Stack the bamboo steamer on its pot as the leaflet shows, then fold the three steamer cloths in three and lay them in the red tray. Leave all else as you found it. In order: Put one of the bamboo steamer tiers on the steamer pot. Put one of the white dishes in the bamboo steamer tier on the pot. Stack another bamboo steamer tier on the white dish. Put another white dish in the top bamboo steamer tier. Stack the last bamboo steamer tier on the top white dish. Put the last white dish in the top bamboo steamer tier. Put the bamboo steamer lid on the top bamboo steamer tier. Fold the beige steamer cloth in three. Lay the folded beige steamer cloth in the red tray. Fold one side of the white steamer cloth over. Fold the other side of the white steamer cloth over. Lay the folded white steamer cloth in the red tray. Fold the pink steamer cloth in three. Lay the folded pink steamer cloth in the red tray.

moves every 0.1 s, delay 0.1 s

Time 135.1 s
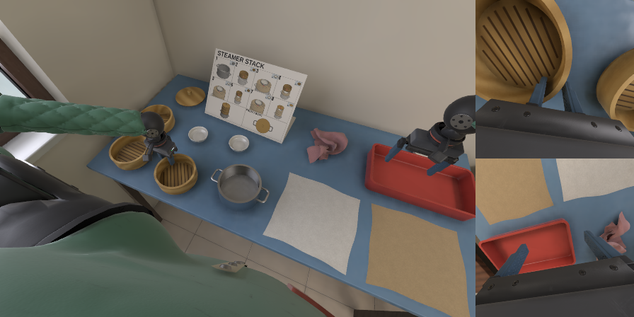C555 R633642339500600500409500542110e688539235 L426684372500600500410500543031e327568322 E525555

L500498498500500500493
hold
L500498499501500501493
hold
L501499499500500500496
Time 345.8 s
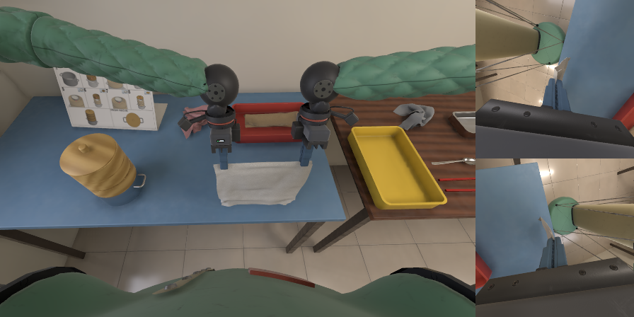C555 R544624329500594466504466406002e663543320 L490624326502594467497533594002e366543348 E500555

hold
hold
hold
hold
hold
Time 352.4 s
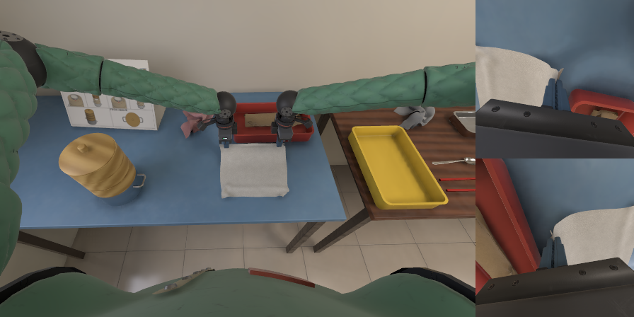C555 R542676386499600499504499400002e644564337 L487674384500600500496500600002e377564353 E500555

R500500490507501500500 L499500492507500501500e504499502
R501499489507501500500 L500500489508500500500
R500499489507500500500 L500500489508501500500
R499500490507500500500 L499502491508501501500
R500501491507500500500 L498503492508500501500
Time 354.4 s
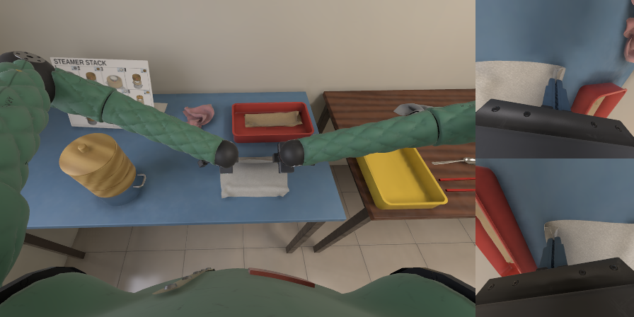C555 R542684371498588548502548412002e653577327 L488683371499587548498452587002e379575352 E500555

R499505495506500500500 L499505496506500500500
hold
R499500499502500500500
hold
hold
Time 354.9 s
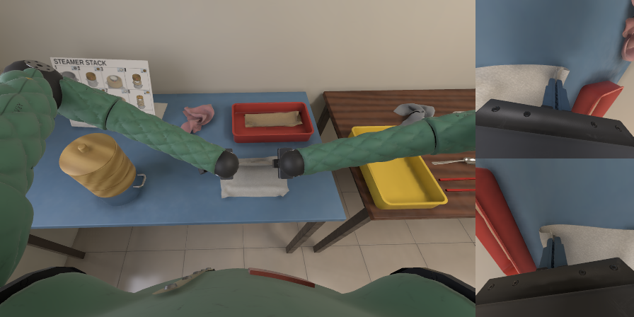C555 R542686370498584554502554416002e653581325 L488686369499584555498445584002e380579352 E500555

R500497498500500500514 L498498499500500500514
R500495497500500500515 L498496498500500500515
R500495498 L499496497
R499496499500500500508 L500496497500500500508
R499496498 L499496497
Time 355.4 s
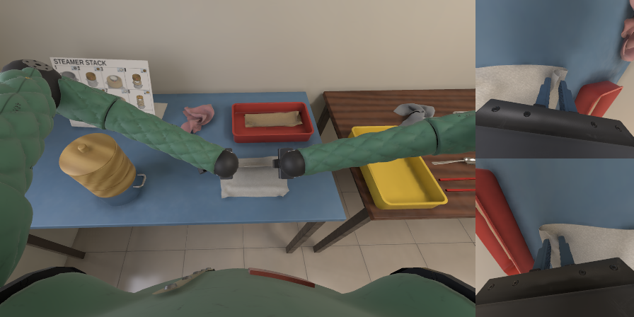C555 R542685370498584554502554416025e654581325 L488685369498584555498445584025e379578352 E500555

R499496497500500500503 L499496497500500500504
R499496495 L499496495
R500495492500500500503 L500494492
R500493490 L500493491e503497502
R499492490 L500493491500500500503
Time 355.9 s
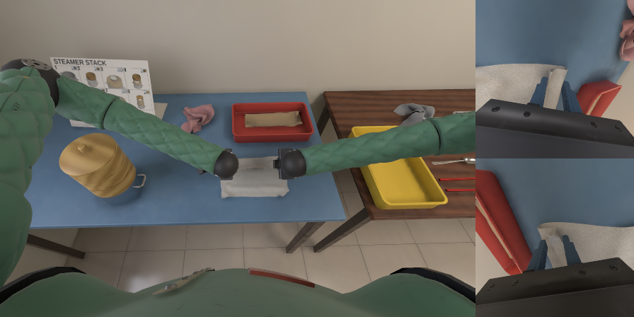C555 R542684368498584554502554416031e655581324 L488683367498584554498446584029e379578351 E500555

R498492493496500499500e498491506 L499493494496500500500
R498492497491500499500e497484509 L499492498491500500500
R498491500486500499500e495480511 L498491501486500500500
R500490502483500499504e495478511 L498490503483499499500
R500489503482500500500e493477512 L499488503482499499500
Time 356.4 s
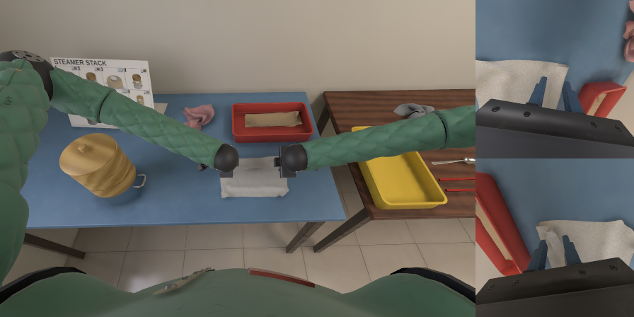C555 R542680365498590544503544410031e654575326 L488680365498590544498456590032e378572352 E500555

R499488503482500500500 L500488503482500499500
R499488504482500499497 L500489502482500499500
R499487504483500499500 L500488502483500499500
R499491502490500500500 L500492501490500499500
R499496500496500500500 L500496500497500500500
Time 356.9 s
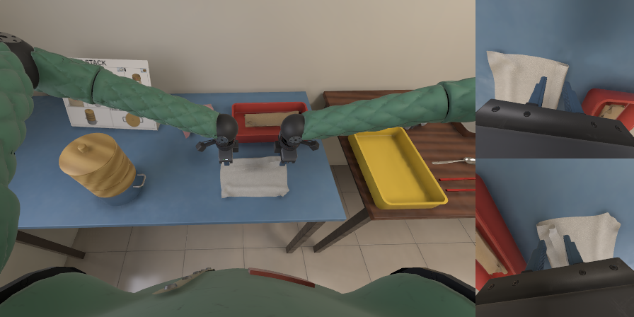C555 R542674368499599512503512401035e652564331 L488674367500599512497488599032e375563352 E500555

hold
hold
hold
hold
hold
R497501503499500500493 L501502502498500500493
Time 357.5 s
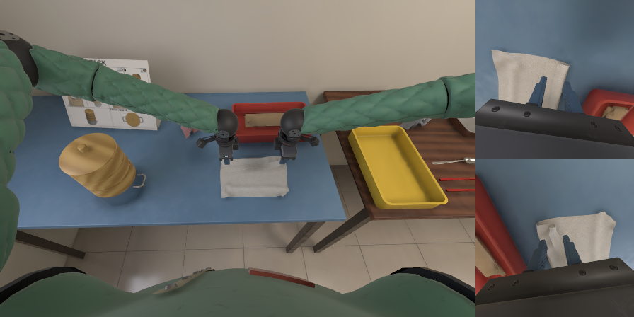C555 R542674368499600508503508400032e651563331 L488673367499600509497491600032e376563352 E500555

R495502507498500500500 L504506504497500500500
R494504509498500500494 L506507505497500499500
R493505508498500500500 L507507505497500499493e512506505
R492505507497500499493 L506506505496500500493
R492504507497500499500 L506505505496500500493
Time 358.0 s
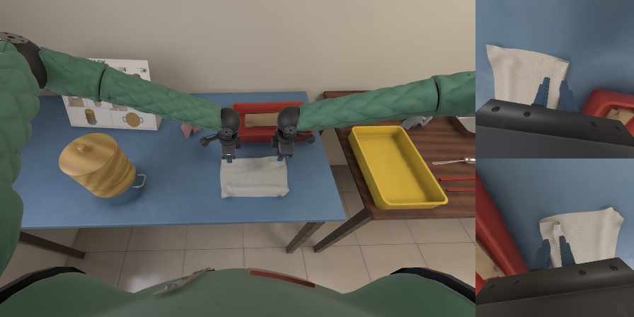C555 R540676371499600505503505400019e648564334 L491676369500600504497496600021e379565353 E500555

R493504507498500500496 L505507504497500500493
R493505507498500500500 L503508502498500500494
R494505506498500500497 L501508501499500500496
R494506505498500500500e488504509 L500509501500500499497
R496507503 L500509500
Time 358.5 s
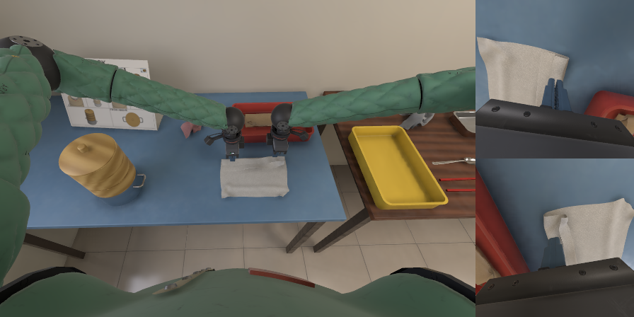C555 R536679376500600500503500400000e643567338 L493681372500600499497501600004e383568355 E500555

R498508501 L500509500
R500509500 L500509499
R500509499 L499509498
R500510498 L499507499
R499509499 L499504499
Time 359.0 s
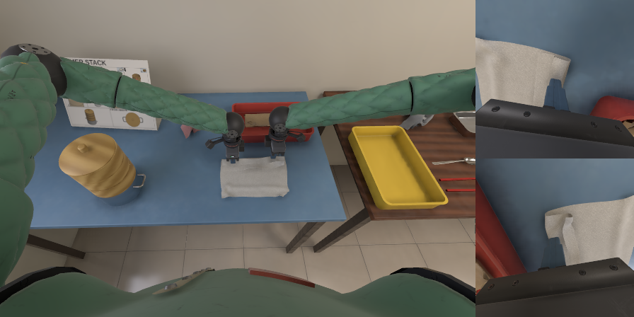C555 R536685377500600499503499400000e640570339 L494687372500600499497501600000e384572355 E500555

R499506499 L499503499
R498504499 L499503499
R498503499
R499503499
L500500499
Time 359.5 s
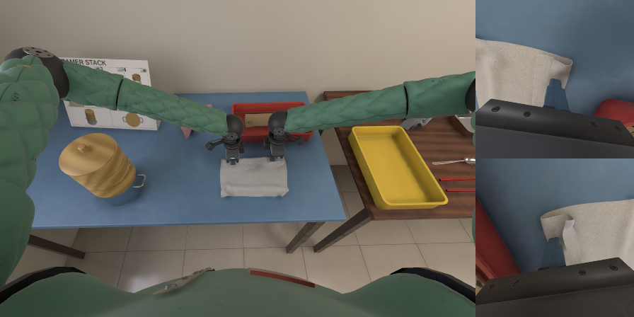C555 R536689377499600499503499400000e639572340 L494689372500600499497501600000e384573355 E500555

hold
hold
R499501497500500500509 L499500497500500500509
R500501495500500500518 L499500495500500500518
R500501493 L499500494e505500502
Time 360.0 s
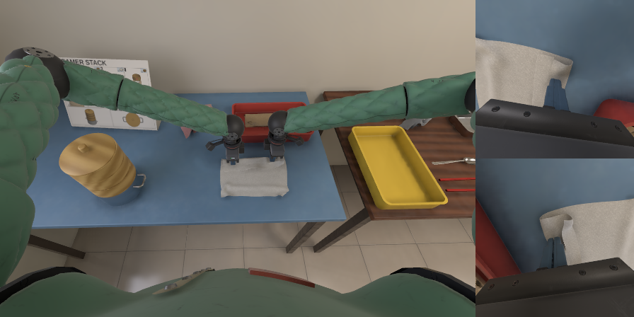C555 R535689376499600499503499400012e639572340 L494689372500600499497501600008e384573355 E500555

R500501494500500500509 L499501495500500500509e505501502
R500501493 L499500495e504503501
R500501494499500500508 L499500494500500500508e502504500
R500501493 L499499493e500505499
R500501493500500499509 L499499493500500500509e501503500
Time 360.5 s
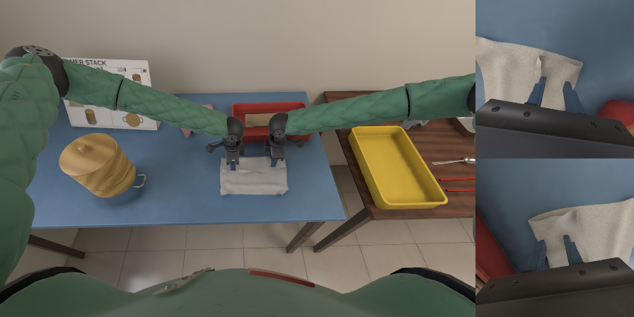C555 R536689374499600499503499400035e640572339 L494689370500600500497500600035e384572355 E500555

R500501493 L499498493e502504500
R500501493500500500509 L499498494499500500509e502504500
R500501492 L500499494
R500501493499500500509 L501499493500500500509
R500500493 L500499493
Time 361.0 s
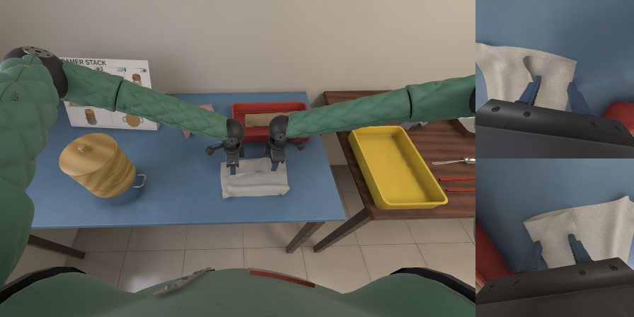C555 R536689371499600499503499400061e641572338 L494689366500600499497501600061e384573355 E500555

R500501493500500500509 L500499494500500500509
R500501493 L500499494
R501501493499500500508 L499499494500500500509
R501501493e496500503 L499499494
R501501492499500499509e496501503 L499499494500500500509
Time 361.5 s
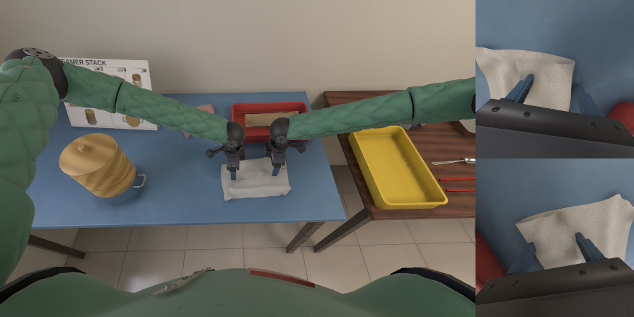C555 R536689369499600499503499400079e642572338 L494689364500600499497501600079e384573355 E500555

R500501492e497503502 L499499494
R500501493 L500499495
R500501495 L500499496
hold
hold
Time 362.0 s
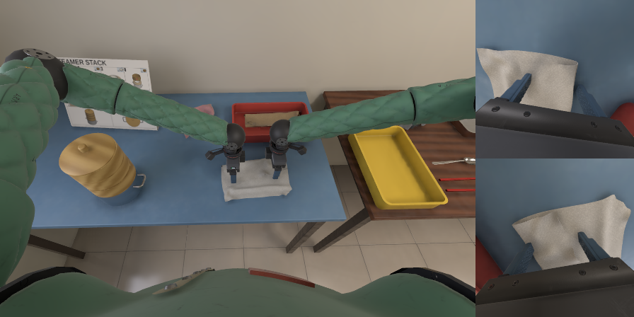C555 R536689366500600499503499400088e642572338 L494689361500600499497501600088e384574354 E500555

hold
R500495498 L499493499
R500489498 L499487500
R500485499 L499484499
R500485498500500500503 L499483498501500500497
R499486495 L499484496
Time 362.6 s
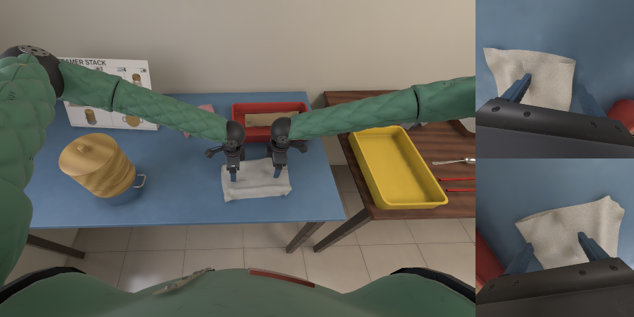C555 R536685366500600499503499400088e643570337 L494685361500600499497501600088e382571354 E500555

R499488491500500500493 L498487492500500500492e499492501
R502490486 L497490487
R504492481500500500493 L496492482500500500493
R503494478500500500493e504497497 L496494477
R502495476500500500493 L496495476500500500493
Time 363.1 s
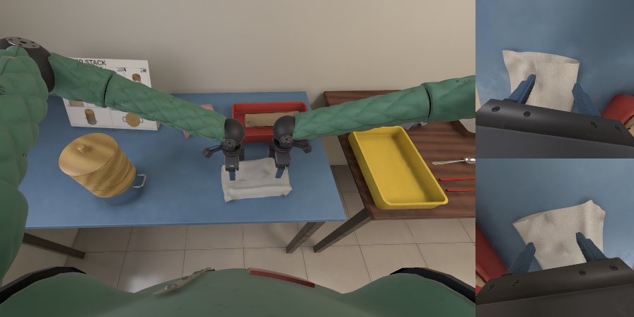C555 R538680361500600499503499400081e647568334 L493679356500600499497501600073e380568354 E500555

R502495477500500500493 L496496477500499500500
R503495476500499500493 L495496477500499500493
R503495477500499500493 L495495477
R504496477500500500493 L495495478500500500493
R503497478500500499493 L494496477e498502498
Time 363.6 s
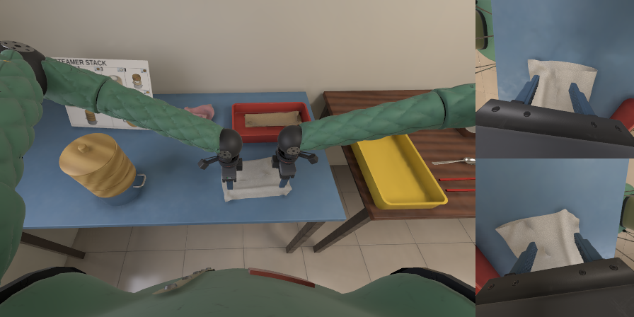C555 R539678348499600499504499400067e651567331 L491676344500600500496500600059e377569352 E500555

R502496478 L495496478501500500493e499501499
R502495478501500500493 L497497486
R502495479501500500493 L499498494500500500493
R501497486 L499499499
R500498495500499500493
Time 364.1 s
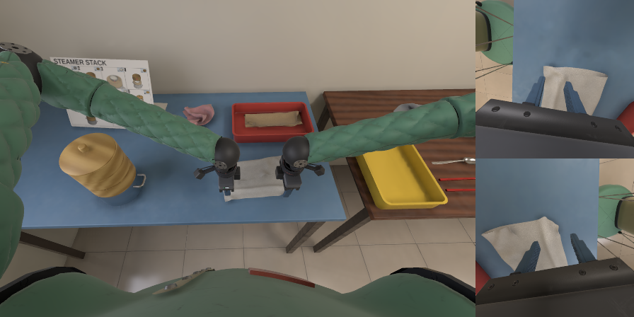C555 R541676337499600500504500400063e655568327 L490675336500600501496499600038e376569352 E500555

R499499499500499500493
R499499499500500500493
R499498499500500500493
R499498499500500500493e496497504
hold
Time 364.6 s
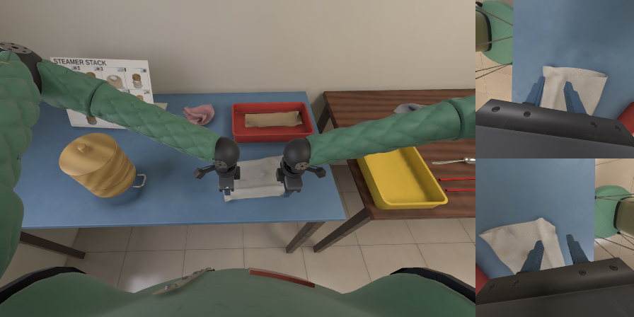C555 R542676336499600500505500400048e656568326 L489675336500600500496500600038e376569352 E500555

hold
R499499498
R499499498500500500497
hold
hold
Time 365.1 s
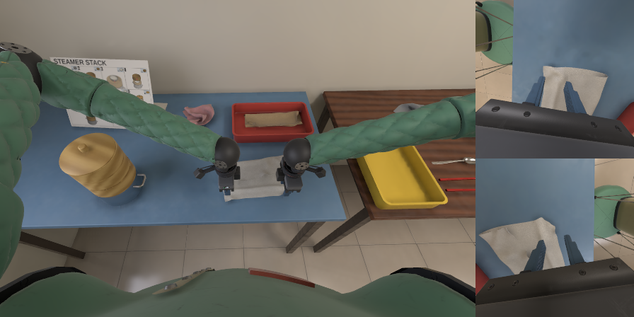C555 R541676336499600500505500400038e655568327 L489675336500600500496500600038e376569352 E500555

L502502502500498500504
L505505505500496500503
L506506506500496500500
L505507506501496500500
L504507507501496500500
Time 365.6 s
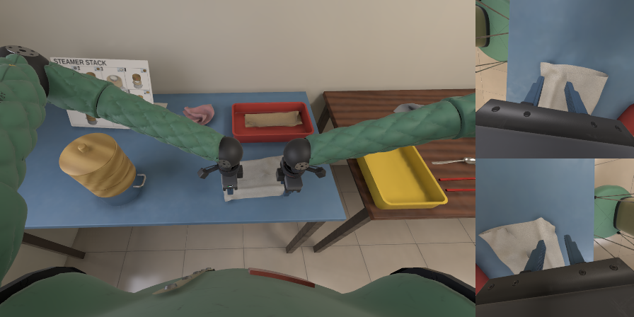C555 R541676336499600500505500400038e655568327 L492678339500600500491500600041e378571353 E500555

L503506506501496500504
L504506506501496499500
L505507506500496499505
L504507505500497500500
L503507504501498500500
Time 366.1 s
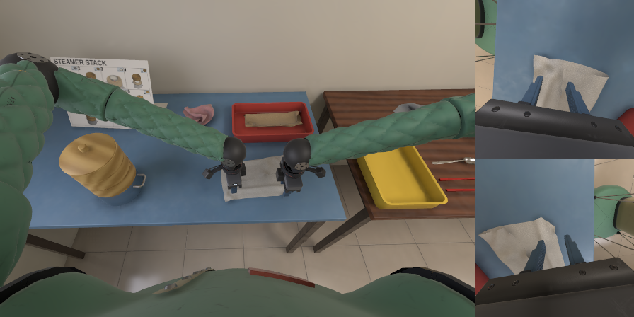C555 R541676336499600500505500400038e655568327 L494682343500600501483499599046e380575353 E500555

L501507502
L500507500
L499507499
L499507499e504503501
L499506499
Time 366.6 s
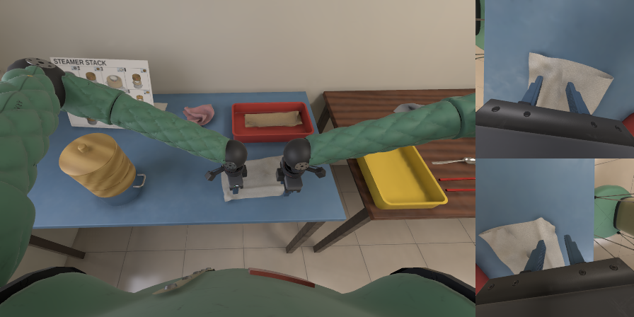C555 R541676336499600500505500400038e655568327 L495687344500600502482498598046e382578353 E500555

L500504500
L500503499
L499502499
L499501499
hold
hold
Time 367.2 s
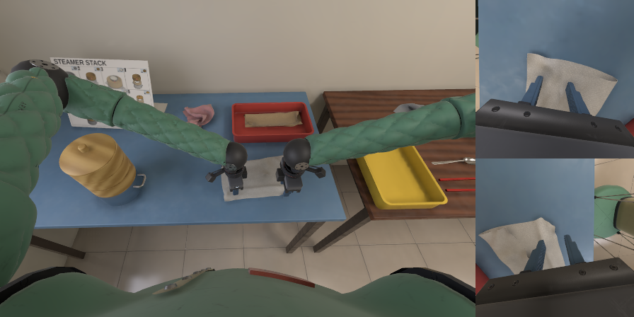C555 R541676336499600500505500400038e655568327 L495689344500600502482498598046e383579353 E500555

L499501500500500500504
L499501500500499500508
L498500501
L498500501501500500511
L499500501
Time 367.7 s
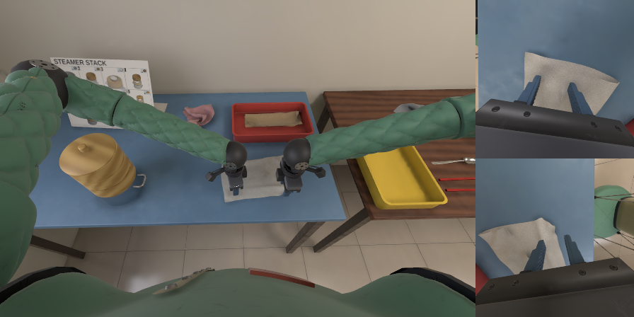C555 R541676336499600500505500400038e655568327 L495689345500600501481499598058e382579353 E500555

L499500502500500500504
L499500502
L498500502501500500505
L498500502
L498500502501500500504
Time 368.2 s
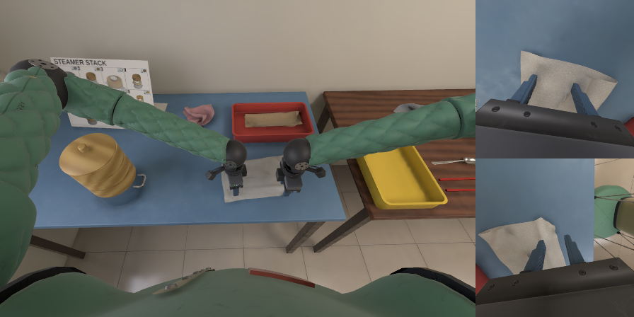C555 R541676336499600500505500400038e655568327 L495689346500600501481499598068e382579353 E500555

L498500502
L498500502500500500504
L498500502
L498500502501500500500
hold
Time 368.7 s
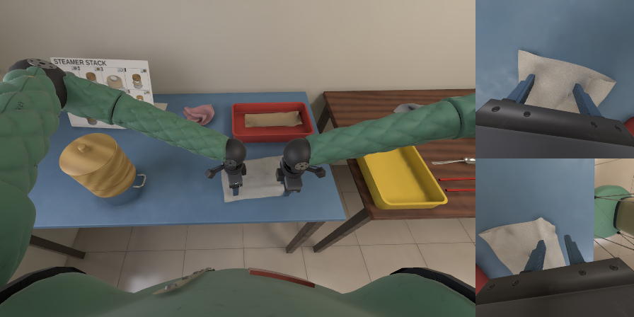C555 R541676336499600500505500400038e655568327 L495689347500600501481499598076e382579353 E500555

hold
hold
L499494499
L499488499
L499485498
L499486496500500500493
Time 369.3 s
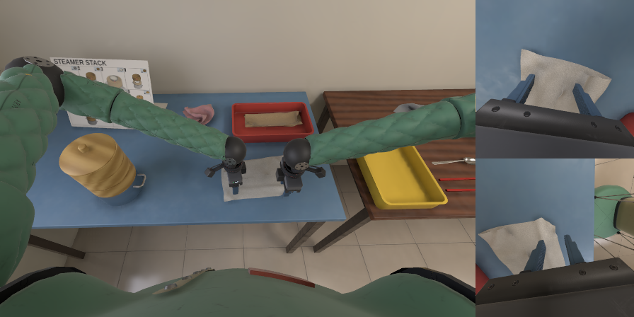C555 R541676336499600500505500400038e655568327 L494686347500600502481498598076e381577353 E500555

L499486491500502500500
L499486487500503500493e501492502
L499486485499504500500e501492502
L499486484499504500493e500494501
L499487483499504500500e500494501
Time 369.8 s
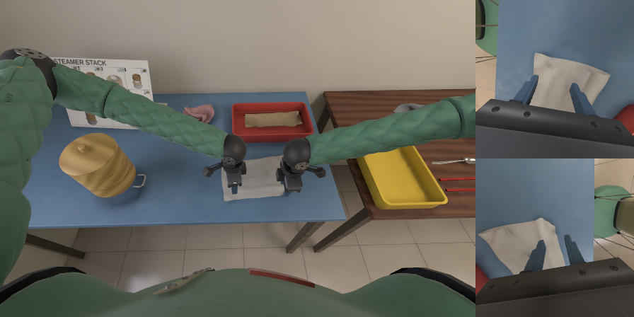C555 R541676336499600500505500400038e655568327 L494678341500600501487499599056e380572353 E500555

L499488485500503500493
L499492490500502500500
L499497496500501500493
hold
L499499499500500500496
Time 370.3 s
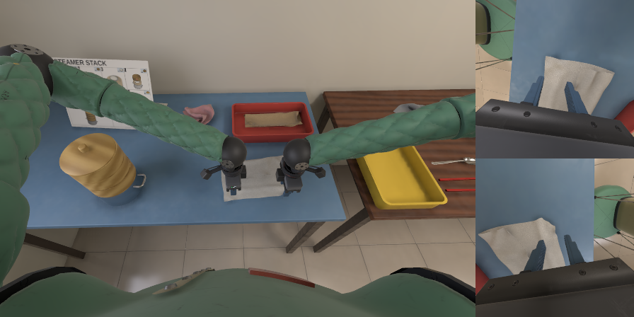C555 R541676336499600500505500400038e655568327 L494675337500600501490499600042e380571354 E500555

R499499500
R498502500 L499503499
R497505501500499500500 L499507498
R496507502500498500500 L498510498500499500500
R495508503 L497510498
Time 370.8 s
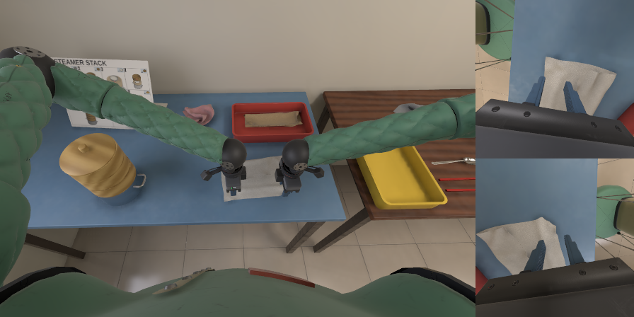C555 R540678337499600500506500400038e654569328 L494678337500600500489500599038e380573353 E500555

R496507503500499499500 L497509498
R497506502500498499500 L498509498
R497506502500498500500 L499509497500499500500
R496507502500498500500 L499509497
R496507503 L499509498
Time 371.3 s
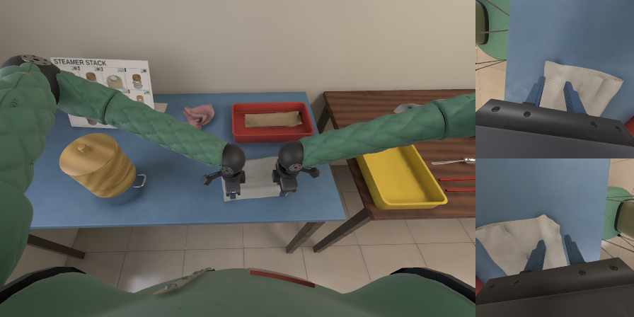C555 R539682338500600500509500400038e652571330 L494683336500600500488500599038e381576353 E500555

R496508503500499500500 L498508499
R496508503500498500500 L498508499500499499500
R496507503 L499507499
R496506503501499500500 L499505499e504502501
R496505502 L500504499
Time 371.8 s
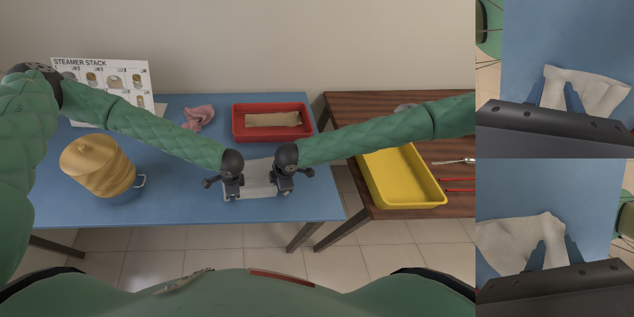C555 R537687341500600500512500401038e648574332 L493688336500600500487500599038e381580352 E500555

R498504500500499500500 L500503499
R499504499 L499502499
R499504498
R499503498
L499502499
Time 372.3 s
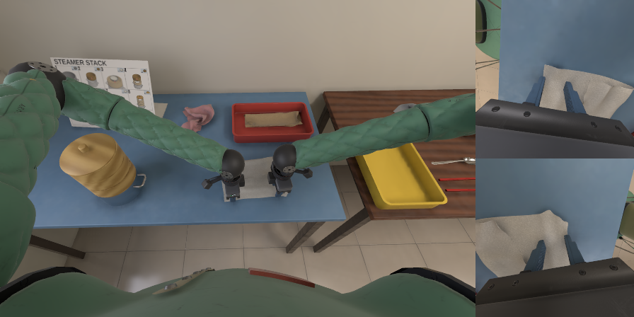C555 R537689341500600500513500401037e647575333 L493689336500600500487500599038e381580353 E500555

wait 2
R500503500500500500495 L499502500500500500495
R500503501 L499502501
R500503502500500500493 L499502502501500500493
R500503502500500500493 L498502503
R500503503500500500494 L498502503500500500493
